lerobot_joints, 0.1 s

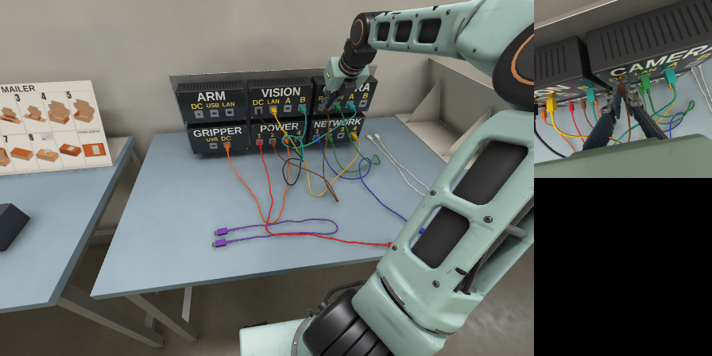R joints -118 -32 -117 87 -30 46 3, 650 -165 217, 54 1 -84, 1 -100 0, 11. Torso joints 270. Base. Head -8 45. Camera -1 124 558, 70 -10 -71, -14 -99 0
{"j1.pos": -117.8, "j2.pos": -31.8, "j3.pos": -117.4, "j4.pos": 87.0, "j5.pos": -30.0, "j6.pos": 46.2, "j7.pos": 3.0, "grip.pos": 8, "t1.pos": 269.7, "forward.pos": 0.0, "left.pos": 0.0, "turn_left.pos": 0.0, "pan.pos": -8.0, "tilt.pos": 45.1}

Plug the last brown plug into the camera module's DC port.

{"j1.pos": -120.1, "j2.pos": -33.3, "j3.pos": -118.6, "j4.pos": 84.9, "j5.pos": -31.2, "j6.pos": 46.3, "j7.pos": 3.6, "grip.pos": 0, "t1.pos": 269.6, "forward.pos": -0.1, "left.pos": 0.0, "turn_left.pos": 0.0, "pan.pos": -8.0, "tilt.pos": 45.2}
